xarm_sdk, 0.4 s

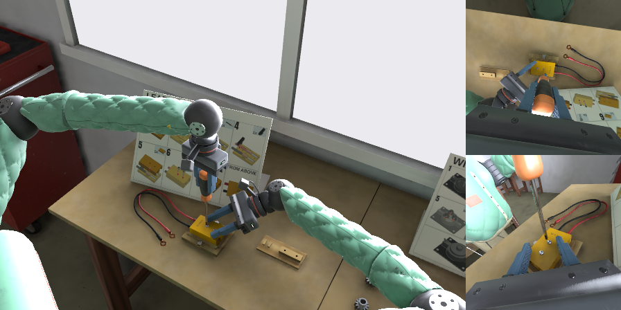R 582 -214 913, -39 83 -40, 91 42 0, 50. L 584 -197 1071, 0 0 -100, 43 90 0, 29. Base. Camera -182 -423 1858, 74 15 -65, 21 -98 1
right.set_servo_cartesian([581.9, -214.2, 912.8, 179.7, -66.4, 115.2])
right.set_gripper_position(385)
left.set_servo_cartesian([584.4, -196.6, 1070.6, 180.0, -0.3, 154.6])
left.set_gripper_position(224)
base.move(0.0, 0.0, 0.0)

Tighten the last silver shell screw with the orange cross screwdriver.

right.set_servo_cartesian([581.8, -214.5, 910.4, 179.8, -66.1, 115.0])
right.set_gripper_position(384)
left.set_servo_cartesian([585.1, -195.9, 1071.3, 180.0, 0.0, 209.1])
left.set_gripper_position(151)
